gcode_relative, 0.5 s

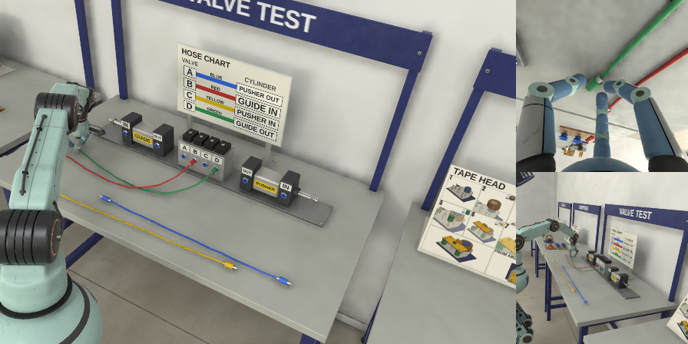R 546 478 27, 3 32 -95, -99 14 2, 22, tips 0 -34 147, 10 6 146, -10 6 147. Base. Camera -435 -690 1032, 74 30 -60, 45 -89 11

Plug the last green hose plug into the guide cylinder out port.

G91 G1 X1.1 Y2.5 Z-7.7
